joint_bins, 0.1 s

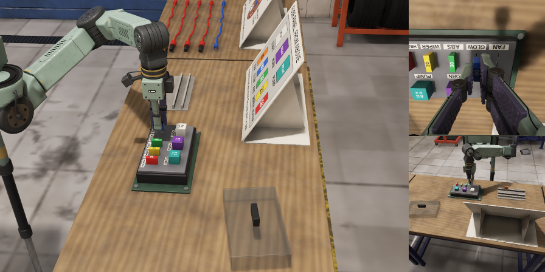R joints -53 109 69 109 64 103 123, 644 -44 979, 0 0 -100, 10 99 0, 8. Torso joints 582. Base. Camera 771 -1219 1757, 0 82 -58, 100 -1 -2

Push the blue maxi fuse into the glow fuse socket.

128 128 128 128 128 128 128 0 128 128 128 128
